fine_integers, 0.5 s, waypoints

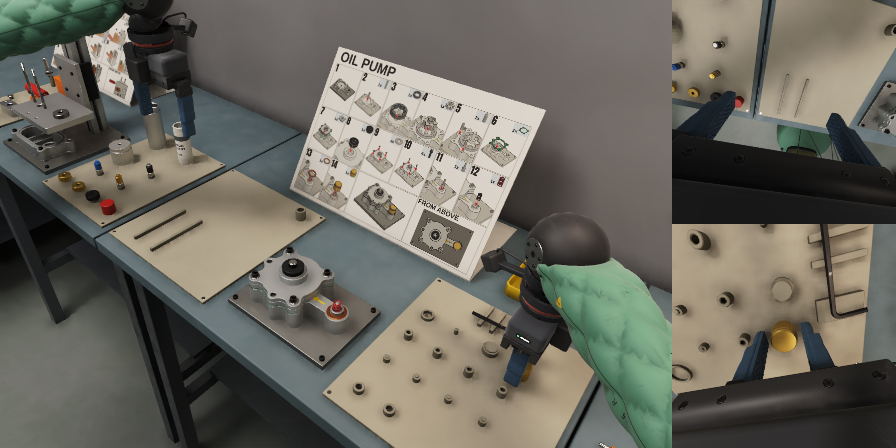R 769 -302 805, 0 0 -100, 100 0 0, 40. L 699 360 982, -1 0 -100, 0 -100 0, 110. Base. Camera 251 -380 1388, 62 50 -61, 64 -77 3
76922,-30177,80516,-22205,-22214,-64,4035,69857,35997,98176,-31377,-37,91,10985,0,0,0

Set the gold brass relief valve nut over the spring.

76970,-30160,80525,-22212,-22220,-55,3035,69855,35983,98185,-31388,-37,87,10985,8,1,-2
